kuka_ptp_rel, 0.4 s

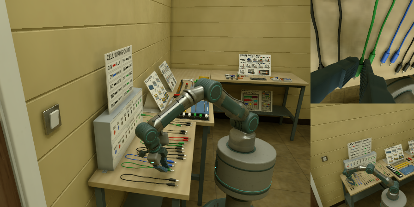R joints -52 48 69 -2 90 -125, 387 448 44, -24 -38 -89, 1 -92 39, 8. Torso joints 28. Base. Camera 125 1365 716, 30 -89 -34, -95 -32 0

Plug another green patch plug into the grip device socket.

PTP_REL {A1 4.61, A2 -3.63, A3 3.29, A4 2.02, A5 -0.17, A6 3.12}
GRIP(4.1)
